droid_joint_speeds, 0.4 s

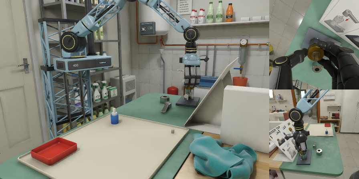R joints -35 49 -9 83 9 49 68, 739 376 970, 1 0 -100, 71 -71 1, 43, tips 0 -29 175, 30 17 174, 0 37 178, -30 21 176. Torso joints 580. Camera 1378 -645 1216, -72 65 -23, 68 74 -2

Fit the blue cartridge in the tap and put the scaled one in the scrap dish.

[0.28, -0.03, 0.43, 0.04, -0.44, -0.04, -1.55, 0.81, 0.000, 0.000, 0.000, 0.000, 0.000, 0.000, 0.000, 0.000, 0.000, 0.000, 0.000, 0.000, 0.000]
